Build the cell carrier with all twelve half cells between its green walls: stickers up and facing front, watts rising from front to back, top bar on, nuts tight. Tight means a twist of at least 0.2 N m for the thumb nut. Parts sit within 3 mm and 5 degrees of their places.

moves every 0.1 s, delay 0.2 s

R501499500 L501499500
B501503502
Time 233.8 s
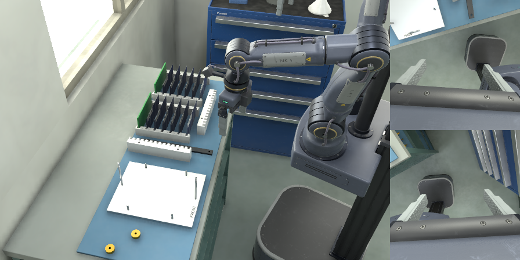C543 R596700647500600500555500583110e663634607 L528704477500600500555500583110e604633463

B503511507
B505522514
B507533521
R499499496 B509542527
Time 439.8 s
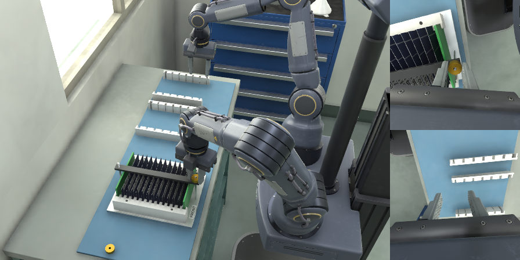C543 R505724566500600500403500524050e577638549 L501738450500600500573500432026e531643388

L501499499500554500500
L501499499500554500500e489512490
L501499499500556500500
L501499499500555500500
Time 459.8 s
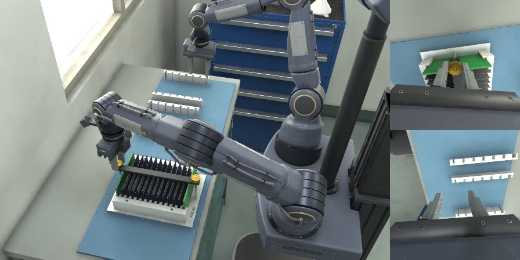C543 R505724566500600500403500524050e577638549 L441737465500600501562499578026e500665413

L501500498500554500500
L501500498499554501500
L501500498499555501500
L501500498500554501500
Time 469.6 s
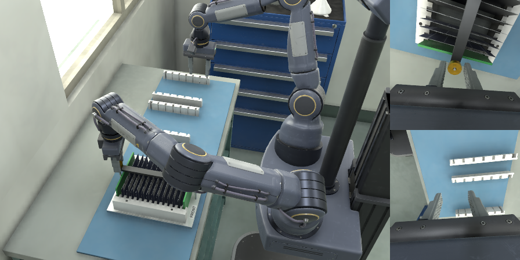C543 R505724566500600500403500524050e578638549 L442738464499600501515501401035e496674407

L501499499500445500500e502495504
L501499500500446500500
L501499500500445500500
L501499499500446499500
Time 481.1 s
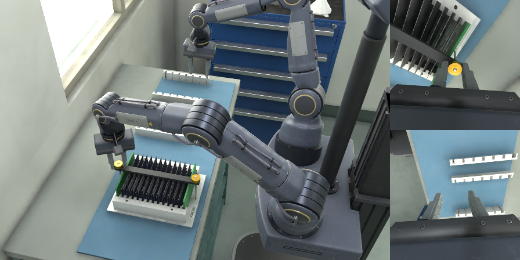C543 R505724566500600500403500524050e577638549 L442738464500600500400500498026e506659423

L501499499500555501500
L501499499500554500500
L501499499500556500500
L502499499500555500500
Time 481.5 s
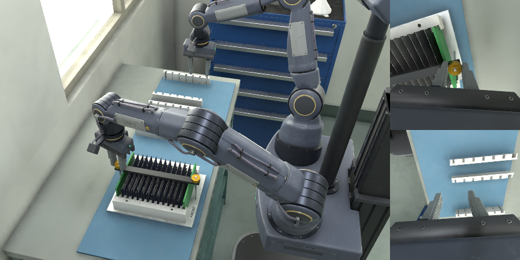C543 R505724566500600500403500524050e578638549 L441738465499600501430499572026e503661419

L502499499500555501500
L502499499500555501500e494509491
L502499499500555500500
L502499499499555500500
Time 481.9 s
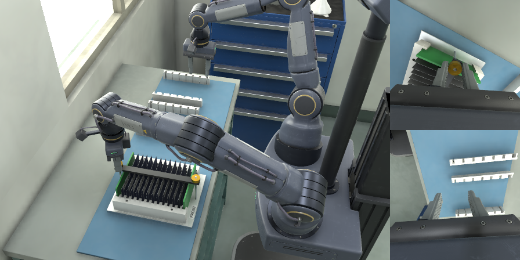C543 R505724566500600500403500524050e578638549 L441738465499600501505499600026e502664415

L502499499499554500500
L502499498500554500500
L502499498500556501500
L501499498499555501500e494510493
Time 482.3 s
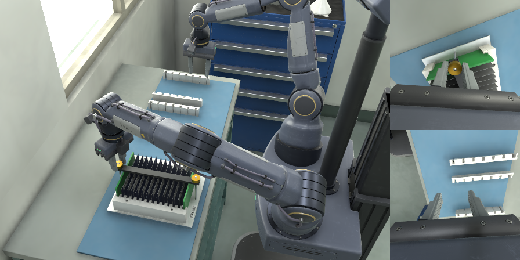C543 R505724566500600500403500524050e578638549 L441738465500600501577500564026e500667412

L501499498499554501500
L501499498499554501500
L501499498499555501500
L501499498500554501500
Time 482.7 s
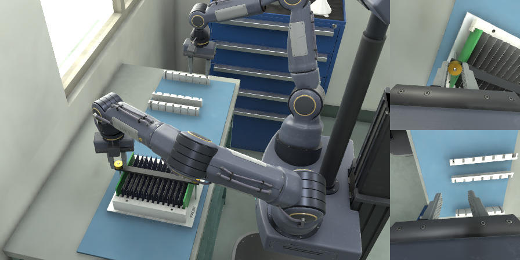C543 R505724566500600500403500524050e578638549 L442738465500600501599500487026e498670409

L501499498500555501500
L501499498500554501500e495510495
L501499498500555501500
L501499499500554501500
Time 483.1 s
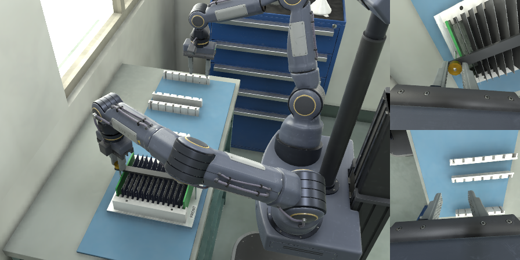C543 R505724566500600500403500524050e578638549 L442738465500600501558501418026e496673407

L501499499500554501500
L501499499500552501510
L501499499500533501509
L501499499500511500500
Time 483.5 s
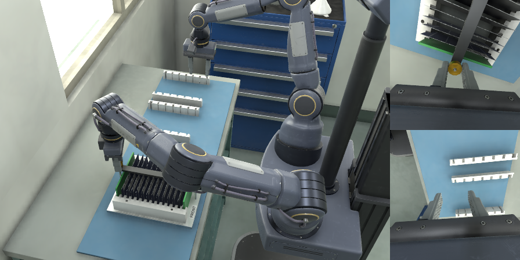C543 R505724566500600500403500524050e578638549 L442738465500600501480501402026e495676406

hold
hold
hold
hold
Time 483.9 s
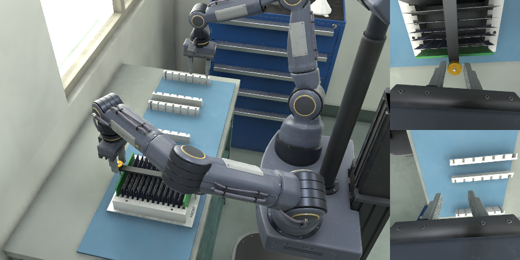C543 R505724566500600500403500524050e578638549 L442738464500600501462501407035e495676406

hold
hold
hold
L501499500
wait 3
L501499499500477500500e499501501
L501499499500454500500
L501500500500446500500
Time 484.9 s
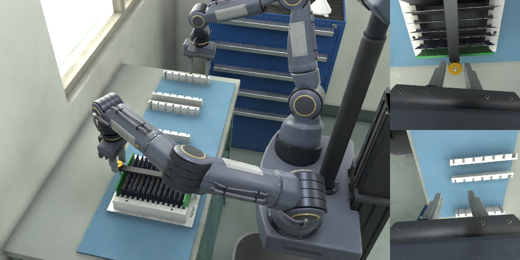C543 R505724566500600500403500524050e578638549 L442738465500600501476501403035e495676406

L501499500500445500500
L501499499500445499500e502495504
L501499499501444500500
L501500499501444500500
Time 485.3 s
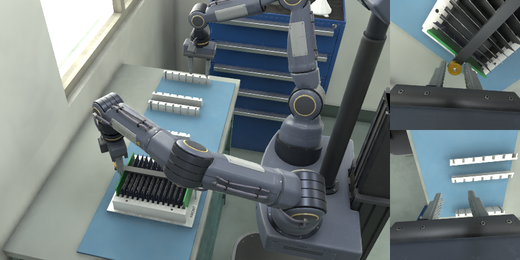C543 R505724566500600500403500524050e577638549 L442738465500600501555501416035e496673408

L501499500500445499500
L501499500500444499500e502496507
L501499500500444500500
L501499499500444500500
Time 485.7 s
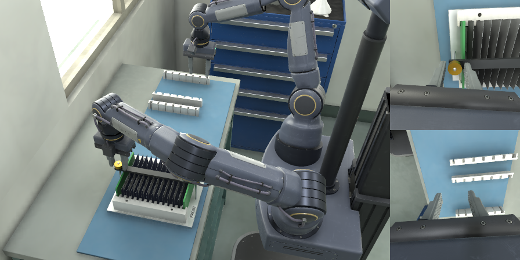C543 R505724566500600500403500524050e577638549 L442738465500600501599500484035e498670410

L501498499500445500500
L501499499501444499500
L501499499501444499500e502496505
L501499499500444500500
